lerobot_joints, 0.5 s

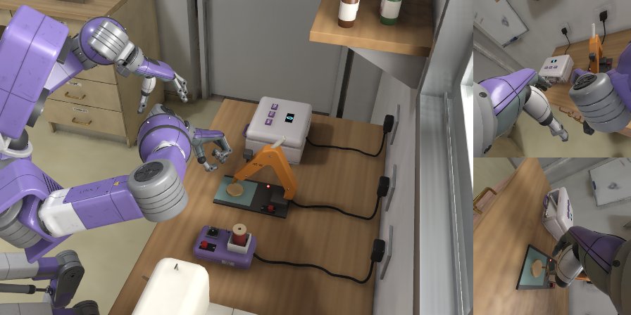R joints -28 145 70 114 -125 80 -131, 596 -133 80, 24 -53 -82, 92 40 1, 5, tips 18 32 106, 18 61 107, 6 44 74, -10 40 66. L joints 143 17 -61 103 73 -115 77, 497 -6 242, 0 0 -100, -100 0 0, 96, tips 15 12 123, 21 -106 124, 4 -106 125, -13 -107 122. Torso joints 233. Camera 173 -974 947, 37 65 -66, 88 -48 1
{"right_j1.pos": -28.4, "right_j2.pos": 145.2, "right_j3.pos": 70.3, "right_j4.pos": 113.8, "right_j5.pos": -125.0, "right_j6.pos": 80.0, "right_j7.pos": -131.0, "right_grip.pos": 6, "right_thumb_x.pos": 17.7, "right_thumb_y.pos": 32.2, "right_thumb_z.pos": 106.5, "right_index_x.pos": 18.3, "right_index_y.pos": 61.4, "right_index_z.pos": 107.3, "right_middle_x.pos": 6.3, "right_middle_y.pos": 43.6, "right_middle_z.pos": 74.4, "right_ring_x.pos": -10.0, "right_ring_y.pos": 40.3, "right_ring_z.pos": 66.2, "left_j1.pos": 143.1, "left_j2.pos": 17.2, "left_j3.pos": -61.4, "left_j4.pos": 103.3, "left_j5.pos": 73.1, "left_j6.pos": -114.9, "left_j7.pos": 77.1, "left_grip.pos": 100, "left_thumb_x.pos": 15.0, "left_thumb_y.pos": 12.0, "left_thumb_z.pos": 123.1, "left_index_x.pos": 21.1, "left_index_y.pos": -105.7, "left_index_z.pos": 124.2, "left_middle_x.pos": 4.0, "left_middle_y.pos": -106.2, "left_middle_z.pos": 125.3, "left_ring_x.pos": -12.5, "left_ring_y.pos": -106.9, "left_ring_z.pos": 121.5, "t1.pos": 233.2}

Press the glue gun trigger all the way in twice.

{"right_j1.pos": -20.1, "right_j2.pos": 145.5, "right_j3.pos": 77.1, "right_j4.pos": 99.5, "right_j5.pos": -110.0, "right_j6.pos": 86.1, "right_j7.pos": -140.1, "right_grip.pos": 6, "right_thumb_x.pos": 17.6, "right_thumb_y.pos": 31.7, "right_thumb_z.pos": 106.3, "right_index_x.pos": 18.3, "right_index_y.pos": 61.5, "right_index_z.pos": 107.4, "right_middle_x.pos": 6.2, "right_middle_y.pos": 44.4, "right_middle_z.pos": 74.4, "right_ring_x.pos": -10.0, "right_ring_y.pos": 40.3, "right_ring_z.pos": 66.3, "left_j1.pos": 143.5, "left_j2.pos": 17.1, "left_j3.pos": -61.3, "left_j4.pos": 103.1, "left_j5.pos": 73.2, "left_j6.pos": -115.0, "left_j7.pos": 77.1, "left_grip.pos": 100, "left_thumb_x.pos": 15.0, "left_thumb_y.pos": 12.0, "left_thumb_z.pos": 123.1, "left_index_x.pos": 21.1, "left_index_y.pos": -105.7, "left_index_z.pos": 124.2, "left_middle_x.pos": 4.0, "left_middle_y.pos": -106.2, "left_middle_z.pos": 125.3, "left_ring_x.pos": -12.5, "left_ring_y.pos": -106.9, "left_ring_z.pos": 121.5, "t1.pos": 232.1}
